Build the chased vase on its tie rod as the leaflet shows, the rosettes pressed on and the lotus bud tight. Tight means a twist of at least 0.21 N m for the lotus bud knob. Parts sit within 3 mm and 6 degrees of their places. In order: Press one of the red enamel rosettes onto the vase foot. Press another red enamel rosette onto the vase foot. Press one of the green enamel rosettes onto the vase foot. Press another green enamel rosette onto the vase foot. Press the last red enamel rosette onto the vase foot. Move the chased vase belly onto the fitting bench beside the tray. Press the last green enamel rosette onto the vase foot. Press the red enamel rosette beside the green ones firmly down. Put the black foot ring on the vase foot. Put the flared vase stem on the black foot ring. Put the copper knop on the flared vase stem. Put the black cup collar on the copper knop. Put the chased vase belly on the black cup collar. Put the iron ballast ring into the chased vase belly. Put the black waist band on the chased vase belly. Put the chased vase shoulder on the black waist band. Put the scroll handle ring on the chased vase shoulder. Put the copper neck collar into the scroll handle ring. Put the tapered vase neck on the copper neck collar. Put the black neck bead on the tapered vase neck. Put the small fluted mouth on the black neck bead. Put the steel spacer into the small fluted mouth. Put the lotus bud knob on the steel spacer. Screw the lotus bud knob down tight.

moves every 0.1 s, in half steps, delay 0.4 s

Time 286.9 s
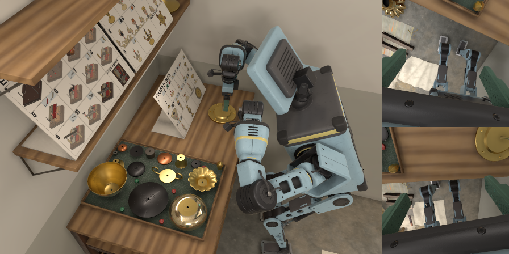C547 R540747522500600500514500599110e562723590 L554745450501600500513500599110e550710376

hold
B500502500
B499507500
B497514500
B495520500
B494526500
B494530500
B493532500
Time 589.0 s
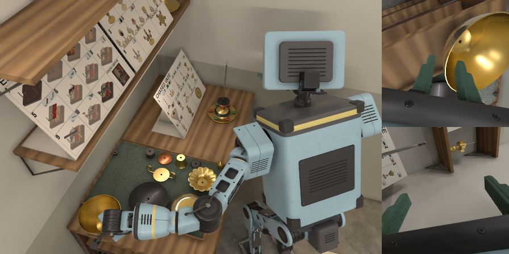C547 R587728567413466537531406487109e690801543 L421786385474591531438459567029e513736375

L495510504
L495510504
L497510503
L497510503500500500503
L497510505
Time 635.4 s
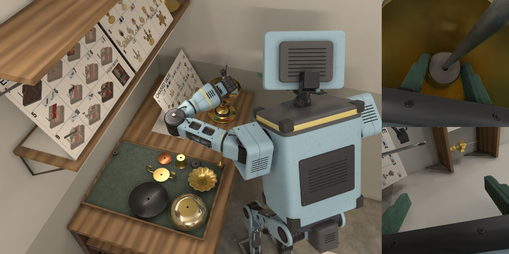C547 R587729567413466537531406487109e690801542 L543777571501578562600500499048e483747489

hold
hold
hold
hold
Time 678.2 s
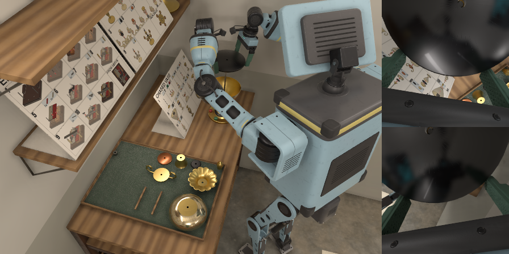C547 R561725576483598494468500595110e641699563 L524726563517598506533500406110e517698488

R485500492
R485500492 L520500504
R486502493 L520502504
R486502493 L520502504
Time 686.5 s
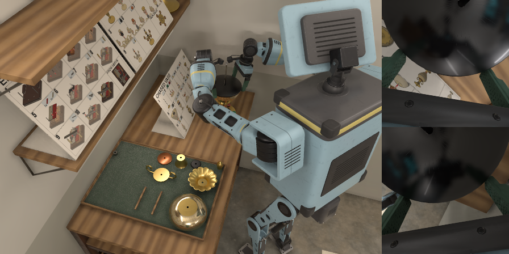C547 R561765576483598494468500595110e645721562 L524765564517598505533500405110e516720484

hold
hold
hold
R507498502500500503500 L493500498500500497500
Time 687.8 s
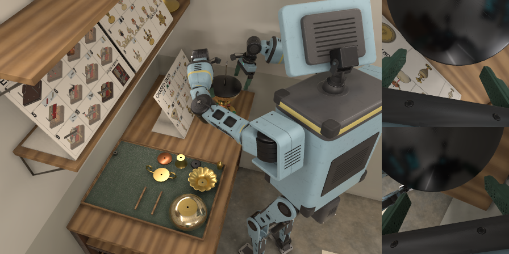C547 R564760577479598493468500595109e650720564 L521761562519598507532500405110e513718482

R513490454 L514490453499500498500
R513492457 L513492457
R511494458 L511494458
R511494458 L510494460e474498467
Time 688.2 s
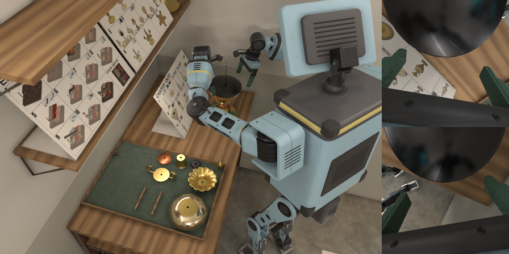C547 R567754570479598493468500595109e653720565 L523755555518598507533500405110e507720476

R510496457 L510496460e470488465
R508496458 L510494460
R508498461 L508496461
R506498468 L506498468
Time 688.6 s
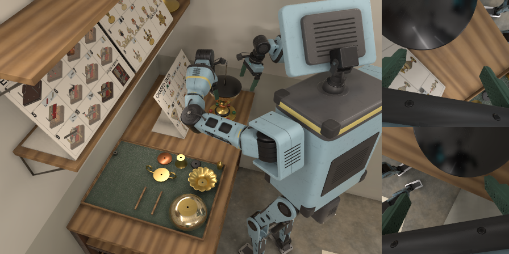C547 R569752561479598493468500595109e655721565 L526753546519598507533500405110e502722469

R504500475 L504500475
R501500483 L504500483
R501500492
hold
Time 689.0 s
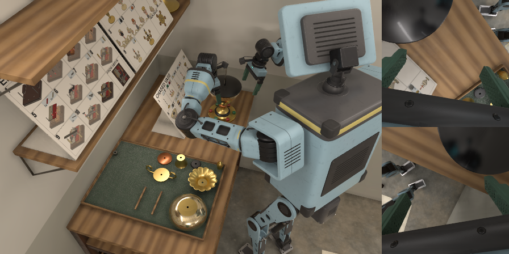C547 R571751552479598494468500595109e656722565 L528752537519598507533500405110e498722462

hold
L500500500
hold
hold
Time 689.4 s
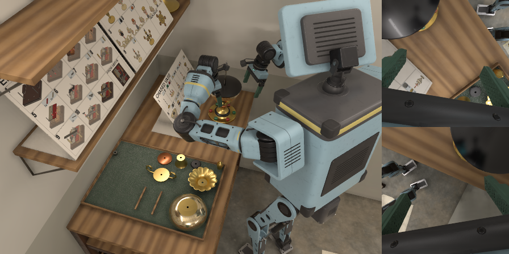C547 R572752549479598493468500595109e655723565 L528752534519598506533500405110e497723461

L499500498
hold
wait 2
B500500502
B500501509
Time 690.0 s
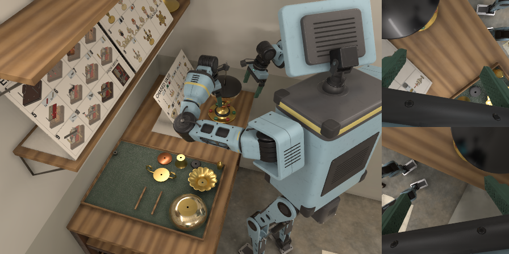C547 R572752549480598493468500595109e655723565 L528752534519598506532500405110e497723461

B499503519
B499505529
B499507538
B498508546
B498509554
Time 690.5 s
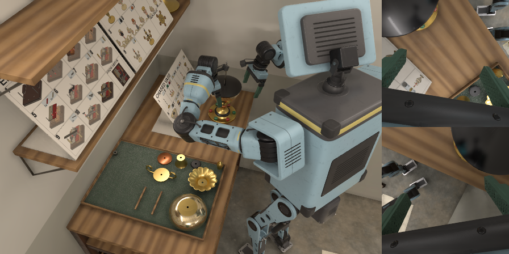C547 R570752548480598493467500594109e652723566 L527752533519598506534500406110e496723457

B497510561
B497510567
L499500498 B497511573
B497512576
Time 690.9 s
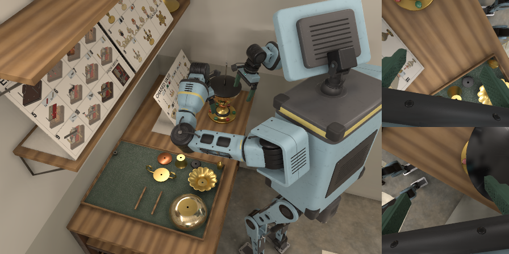C547 R556752539481598490455500589109e634723566 L515752518518598509545500411110e494723437

B497513579
B497513580
B496513581
B496513579
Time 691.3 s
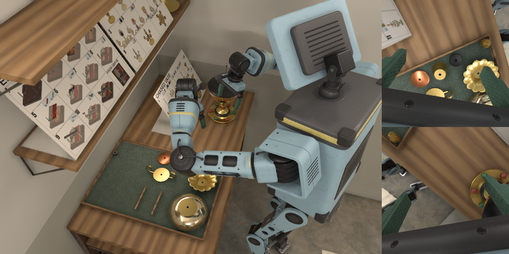C547 R537752520483598486438500578109e606723563 L501752491516598512563500422110e497723407

B497512576
B497512573
B497511568
B497510562
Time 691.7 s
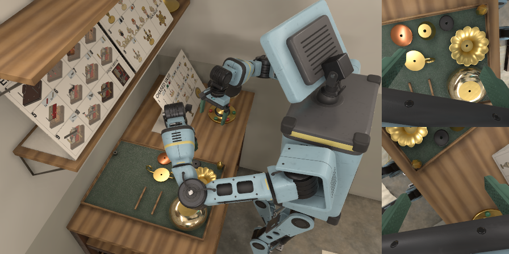C547 R519752493487598483421500561109e576723551 L491752456512598516580500440110e508723374

B498509556
B498508548
B499506540
B499505531
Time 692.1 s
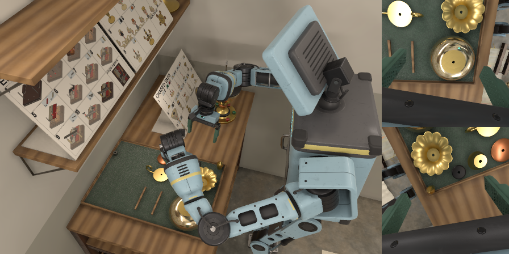C547 R510752469491598481410500544109e557723540 L489752428509598518590500456110e520723354

B499503521
B499502511
hold
hold
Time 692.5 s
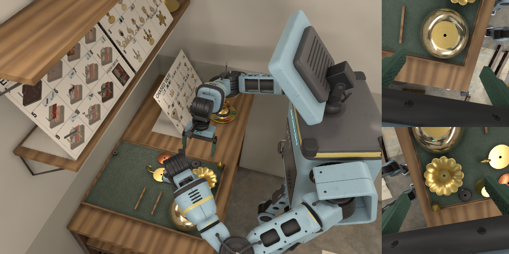C547 R506752450493598480405500530109e543723527 L492752406506598519596500470110e533723337

hold
hold
hold
R499510496 L497510497
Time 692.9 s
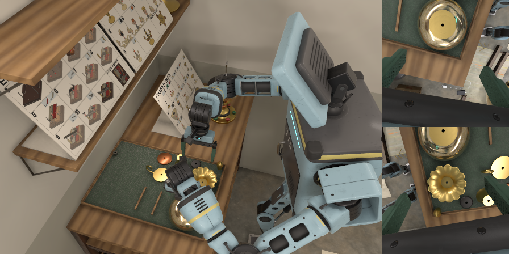C547 R506751445494598479404500526109e539723523 L494752400505598519597500474110e537723333

R496522493 L495522494
R495538488500502500500 L492538491500502500500
R492548485 L489548488
R491558484500502500500 L488560486500502500500
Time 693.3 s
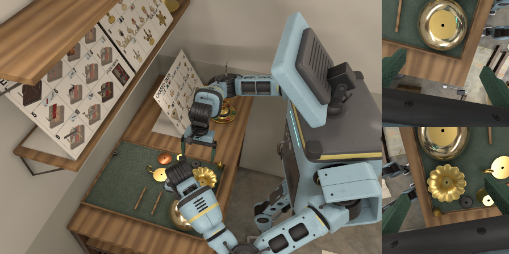C547 R506752445494598479404500527109e539723523 L494752400505598519597500474110e537723333

R491564481500502500500 L488566486
R493570483 L489570491500502500500
R492568485500502500500 L489568494
R492568485 L490568495500502500500
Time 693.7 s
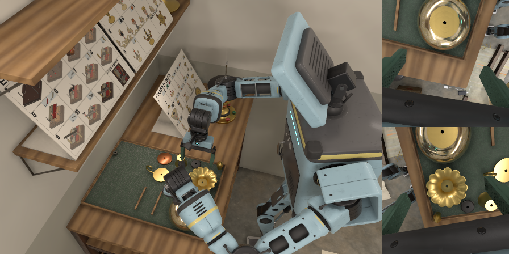C547 R504761442494598479404500527109e540728520 L492761398506598519596500473110e539727332

R494570487501502502500 L493570495500502500500
R494570490501504502500 L496570495
R496572490 L497570497500502503500
R498572491500502500500 L497572500
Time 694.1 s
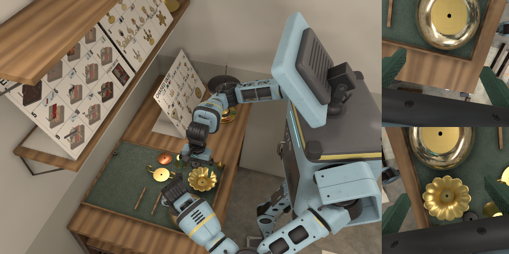C547 R503774439494598480404500529109e541733518 L489774396506598519596500472110e541732332

R498568494 L498568501500502500500
R499562496 L501560502
R499550496 L503550503
R499538498 L502536506
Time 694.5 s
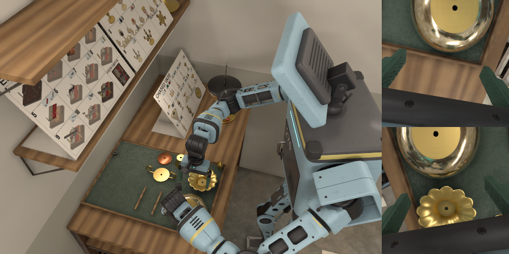C547 R502791436494598480405500530109e544741513 L488792395506598519595500470110e544739334

R500526500 L503524503
R500512500 L501512502
hold
R500500500
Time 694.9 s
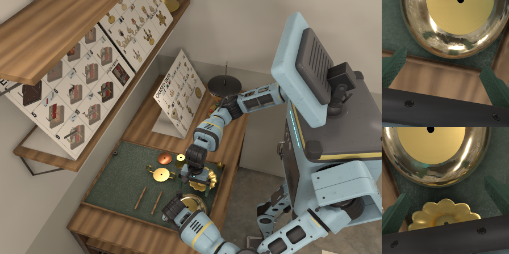C547 R501804435494598480405500531109e546746511 L488804396507598519595500470110e545743337

hold
hold
R500502500 L500502500
R499504498 L500504500
R499506498 L501508502
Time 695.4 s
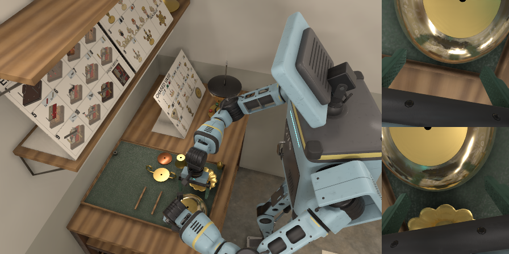C547 R501806435493598480405500531109e546746510 L489806396506598519595500470110e545744338

R499508498e497496497 L500510503
R500510497 L500510503
R497510497 L501510502
R500514500 L501512502
R500512500 L500512500
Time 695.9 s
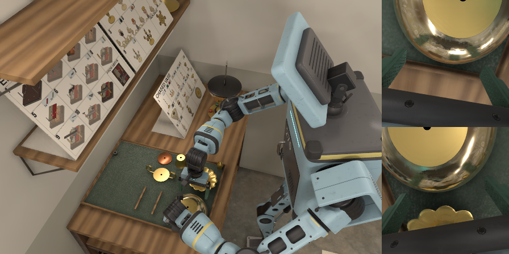C547 R501807435494598480405500531109e546746510 L489808396506598519595500470110e545744338

R500510500 L500512500
R502510499 L500510500
R502510499 L500508500
R500506500 L500506500
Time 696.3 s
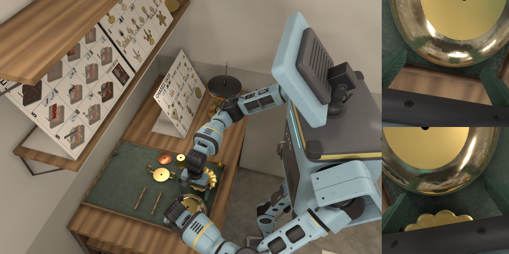C547 R501809434494598480405500531109e546747509 L489810397506598519595500470110e546745339

R500504500
hold
hold
hold
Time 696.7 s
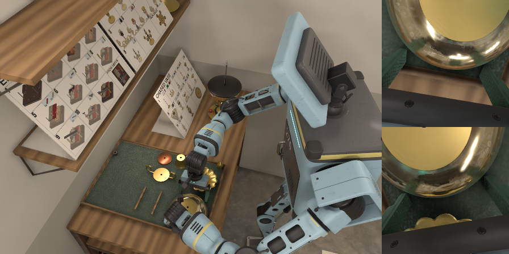C547 R501812434493598480405500531109e547748509 L489812397506598519595500470110e546746339

R499500498 L498500501
R498500494 L501500507
R495500488 L503500513
R495500486 L505500512
R495500486 L505500512
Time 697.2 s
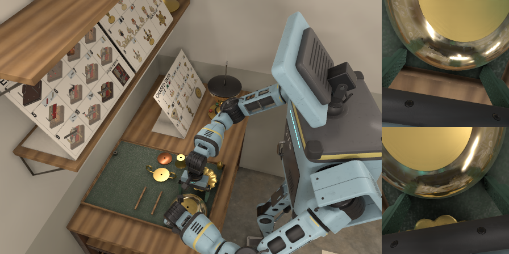C547 R501812434494598480405500531109e547748508 L489812397506598519595500470110e546746340

R495500483 L506502516
R495500483 L506502519
R494500481 L507502520
R496500480
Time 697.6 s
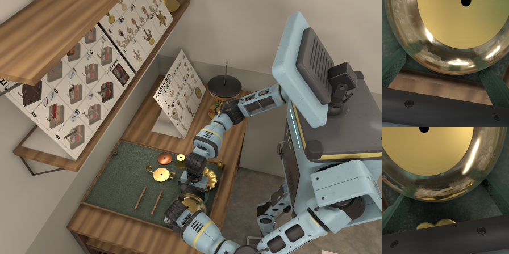C547 R500812433494598481405500531110e546747506 L489812398506598518596500470110e546746340

R494500478
hold
L509502522
hold
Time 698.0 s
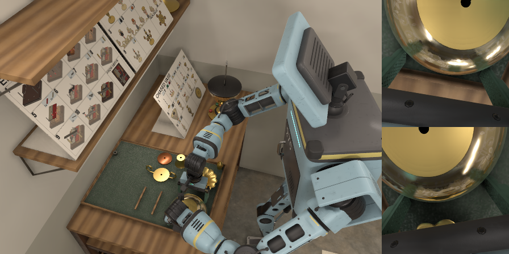C547 R500812433495598483405500531110e546747505 L489812398505598517596500471110e546746341

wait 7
R494500478
R493498477 L508502525
L508500525
R494496478
R496494477 L508498525
R496492477 L508496525
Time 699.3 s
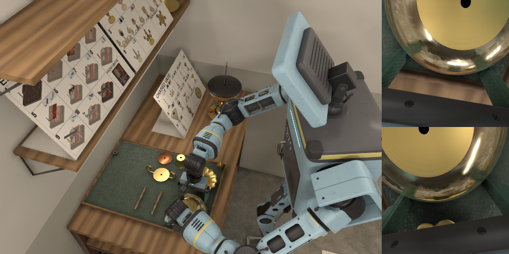C547 R500812433495598483405500531110e546747505 L489812398505599516596500471110e545746341

R496490477 L510494526
R496488477 L510492526
R494486476 L510492526
R494484476 L510492523
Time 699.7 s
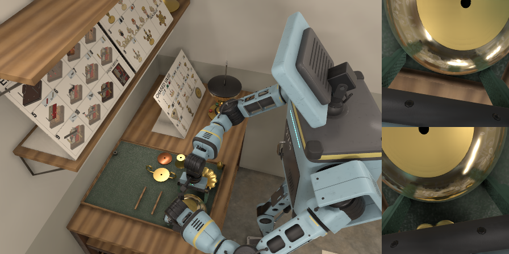C547 R500812432495599484405500531110e546747505 L489812398505599516596500471110e545746341

R497484479 L510492523
R497484479 L510490523
R496482480 L510488523
R496482480 L509490522
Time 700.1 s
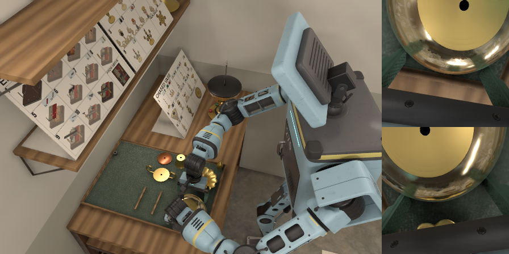C547 R500811432495599484405500531110e545746505 L489810398505599516596500471110e545745340

R496484480 L509490522
R497488481 L509494519
R498492483 L509496516
R497494484 L508500515
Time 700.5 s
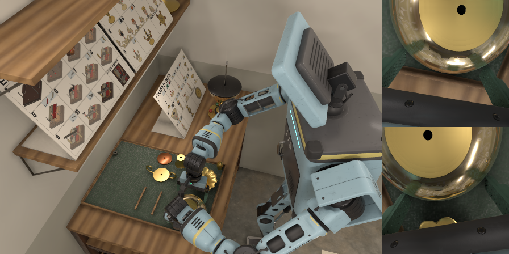C547 R500808431495598483405500531110e545746505 L489808399505599516596500471110e545745340

R495496486 L508502515
R495498486 L506502516
R497502487 L507504517
R497502484 L507506517
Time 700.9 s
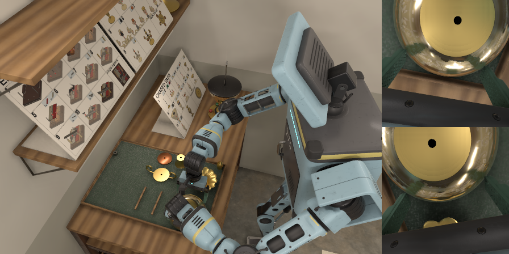C547 R499806429494598481405500531110e544745504 L490806401505598518596500470110e545745340

R495502483 L509506519
hold
hold
R498502489 L506506513
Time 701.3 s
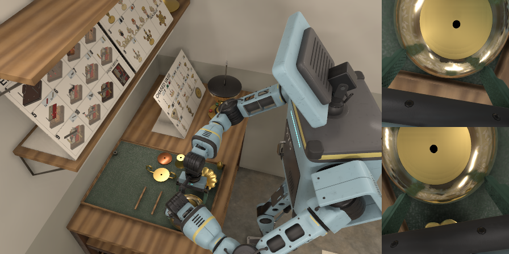C547 R499805428494598482405500531110e544745503 L490805402505598517596500470110e544745341

R499500493 L504504507
R502498499 L501504502502502499500
R504498505500500500500 L499502496
R505500512506500498500 L498504489496500501500
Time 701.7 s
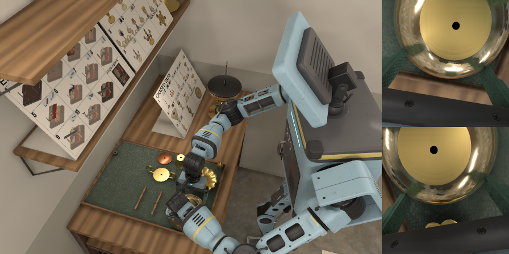C547 R499805428494598482405500531110e544745502 L490805402505598517596500471110e544745341

R502500514509500498500 L497504484490500504500
R502500511511500498500 L495502486487500503500
R502502511513500497500 L494502487487500503500
R502506509512500495500 L497504487489502502500
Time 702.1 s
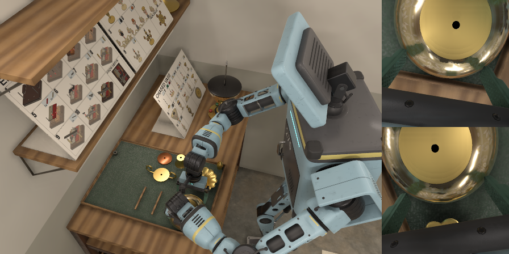C547 R500805429495598483405500531109e544745504 L490806401505598517595500470110e544745340

R504506507512498495500 L499506490489502502500
R502506506510498496500 L499508493490500504500
R501506504509500498500 L499508496491500502500
R501506502507500499500 L499506498493500501500
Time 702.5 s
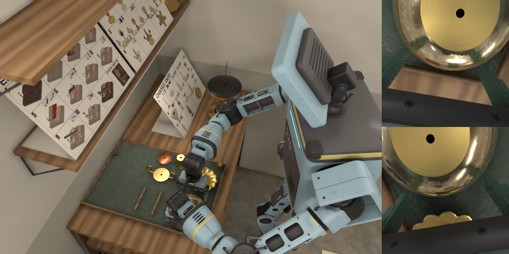C547 R500805432497600491405500531109e543743501 L489806398503600507595500470110e543743341

R501504502504500499500 L499504498496500501500
hold
L502502499498500501500
hold
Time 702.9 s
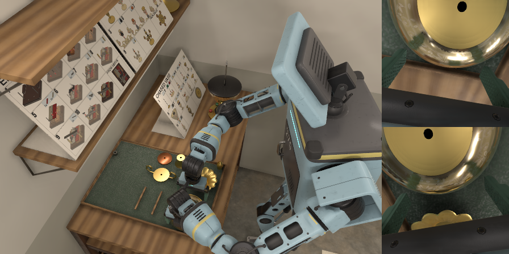C547 R500807433499600498405500530109e542743499 L489807397501600501595499469110e543743342

hold
R500502500502500499500 L499502498
R498504501
R498506501 L499504498
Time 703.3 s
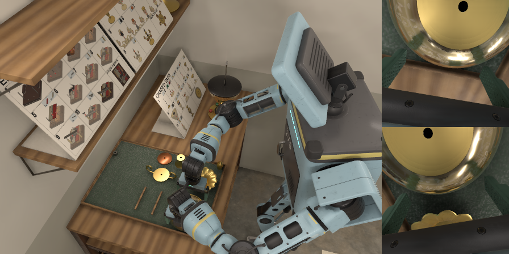C547 R500807433499600499405500530109e542742498 L489808397500600500595500469110e543743343

R500506503 L499506496
R501508502503500500500 L499508496497500500500
R501508502504502499500 L499510496
R500510500 L500510500
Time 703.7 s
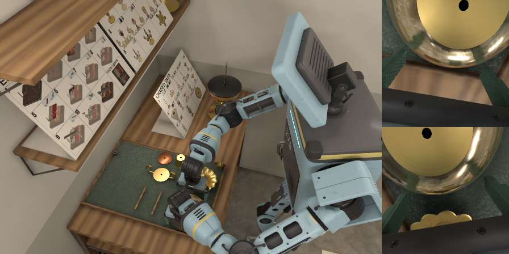C547 R500807433500600500405500530109e542742497 L489808397500600500595500470110e543743343

R500510500 L500510500
R501510502 L500508500
R501510502 L500508500
R500510500 L501510502
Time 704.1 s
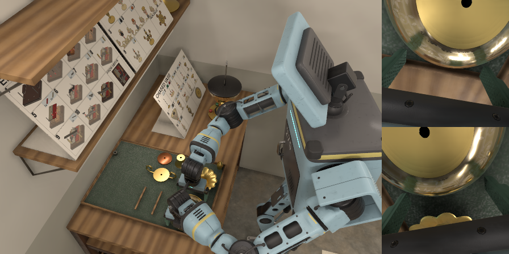C547 R500809433500600501405500531109e542743496 L488810396500600498595499470110e543744343

R500510500 L501510502
R500508500 L500508500
R501508502 L500506500
R500506500 L500504500
